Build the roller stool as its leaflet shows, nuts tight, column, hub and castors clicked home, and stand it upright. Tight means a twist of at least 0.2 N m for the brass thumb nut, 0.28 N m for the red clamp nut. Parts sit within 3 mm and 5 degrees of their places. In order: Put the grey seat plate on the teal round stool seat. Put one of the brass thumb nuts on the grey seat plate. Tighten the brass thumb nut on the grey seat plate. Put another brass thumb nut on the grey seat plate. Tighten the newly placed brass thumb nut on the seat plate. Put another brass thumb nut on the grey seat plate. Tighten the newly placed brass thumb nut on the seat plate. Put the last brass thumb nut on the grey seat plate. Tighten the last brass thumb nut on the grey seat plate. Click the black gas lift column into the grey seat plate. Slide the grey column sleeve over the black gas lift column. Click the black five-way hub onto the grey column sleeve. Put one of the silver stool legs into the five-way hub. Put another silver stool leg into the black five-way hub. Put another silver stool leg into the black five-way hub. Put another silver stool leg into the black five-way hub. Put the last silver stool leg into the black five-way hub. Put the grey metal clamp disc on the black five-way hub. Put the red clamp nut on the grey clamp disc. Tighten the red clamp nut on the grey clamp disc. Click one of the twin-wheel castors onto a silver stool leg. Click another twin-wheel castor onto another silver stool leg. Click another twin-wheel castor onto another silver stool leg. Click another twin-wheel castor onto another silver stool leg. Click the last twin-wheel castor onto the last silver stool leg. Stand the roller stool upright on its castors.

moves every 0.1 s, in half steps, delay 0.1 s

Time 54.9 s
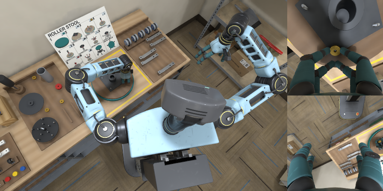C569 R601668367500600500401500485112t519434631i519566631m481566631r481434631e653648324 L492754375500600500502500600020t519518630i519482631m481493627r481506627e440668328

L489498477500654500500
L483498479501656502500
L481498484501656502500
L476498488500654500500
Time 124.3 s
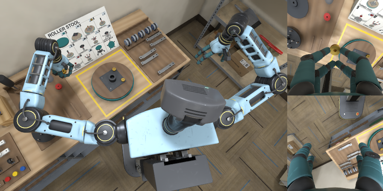C569 R601668367500600500401500485112t519434631i519566631m481566631r481434631e653647322 L413703358500600499551501586020t519518631i519482632m481495627r481508628e410658282

B482517469
B477522460
B473528451
B469532443
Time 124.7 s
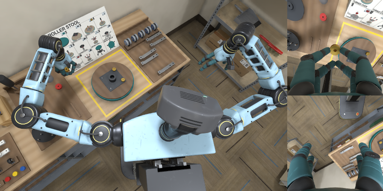C569 R604668353500600500400500494112t519434631i519566631m481566631r481434631e653647305 L416703361500600499558501582020t519518631i519482632m481495627r481508628e407658285

B465536435
B462540430
B460543426
B459544423
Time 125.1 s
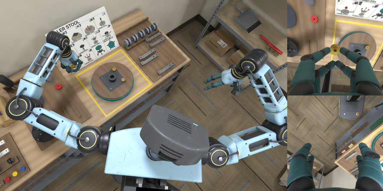C569 R606668318500600500401500516112t519434631i519566631m481566631r481434631e641647255 L425703366499600499574501567020t519518631i519482632m481495627r481508628e398658296

B459544421
B459545421
B459544423
B460542426
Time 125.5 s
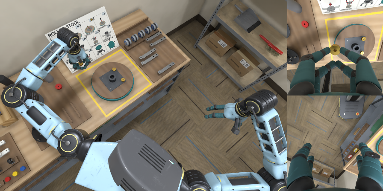C569 R601668285500600500407500536112t519434631i519566631m481566631r481434631e625647221 L433703370499600499587501550020t519518631i519482632m481495627r481508628e394658306

B463539431
B466536437
B470532444
B474527451
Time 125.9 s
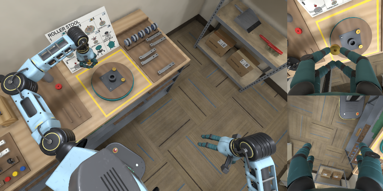C569 R588668253500600500417500555112t519434631i519566631m481566631r481434631e598647186 L443703372499600500595501530020t519518631i519482632m481495627r481508628e391658318

B478521460
B483516470
B489511481
B495505491
